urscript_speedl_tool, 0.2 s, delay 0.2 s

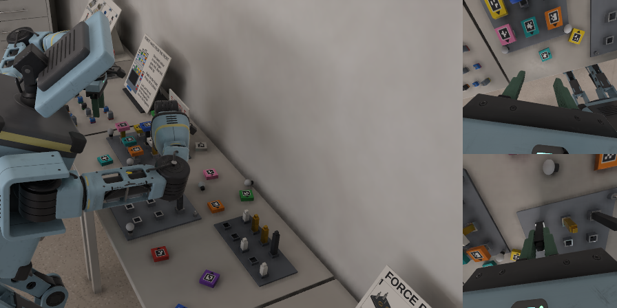R -154 1020 1466, 0 100 0, 47 0 -88, 15. L -407 906 1627, 0 100 0, -3 0 -100, 58. Base. Camera 1114, 3 55 84, 100 -6 0

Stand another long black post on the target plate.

speedl(in_tool([-0.011, -0.004, 0.004, 0.00, 0.00, 0.00]), a=5) # right
rq_move(233) # right
speedl(in_tool([0.000, 0.000, 0.000, 0.00, 0.00, 0.00]), a=5) # left
rq_move(120) # left
set_base([0.000, 0.000, 0.00])
